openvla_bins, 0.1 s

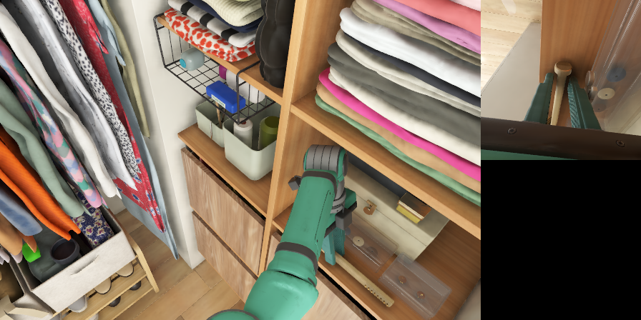R 229 230 837, 22 81 55, 74 -50 45, 24. Camera 797, 1 -65 -76

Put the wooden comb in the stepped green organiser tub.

128 128 128 128 128 128 0
